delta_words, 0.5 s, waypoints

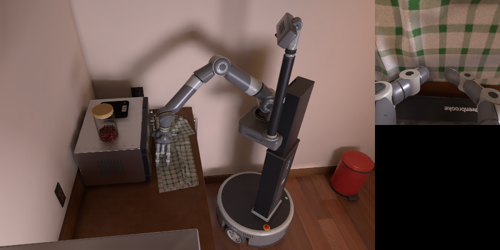R -180 1227 1230, -18 98 -4, 14 -2 -99, 23, tips 0 -25 174, 30 118 163, 0 21 176, -30 114 166. Camera 2166, -1 64 77, 100 1 0

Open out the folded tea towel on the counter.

R left 1 down 1 away 4 close 8t500504502i500507494m500495502r500511491
